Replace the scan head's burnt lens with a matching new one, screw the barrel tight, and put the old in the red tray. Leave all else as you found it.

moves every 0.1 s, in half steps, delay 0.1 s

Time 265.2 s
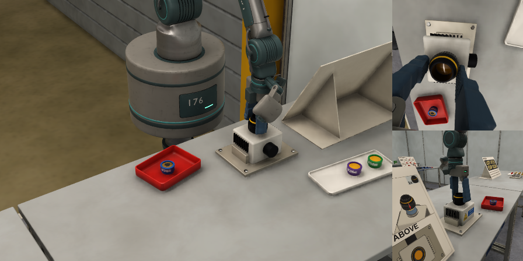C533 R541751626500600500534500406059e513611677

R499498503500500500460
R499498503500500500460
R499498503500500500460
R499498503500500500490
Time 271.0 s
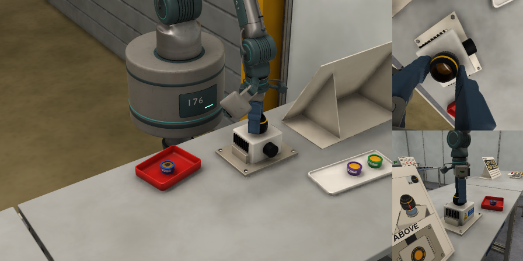C533 R537751627500600500476500403054e511610677

hold
hold
hold
hold
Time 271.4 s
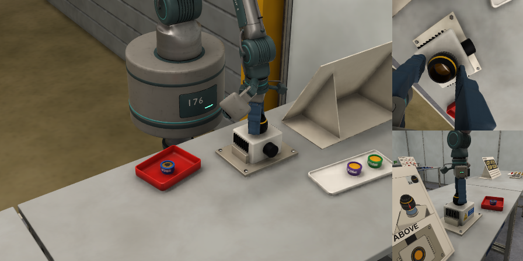C533 R537751627500600500475500403064e510610677

hold
R501498497
R505496496
R508496499498500501503
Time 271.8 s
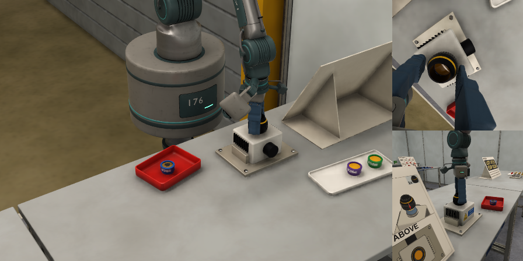C533 R537751626500600500475500403064e510610677

R507496502498500501496
R502498506
R499498504
hold
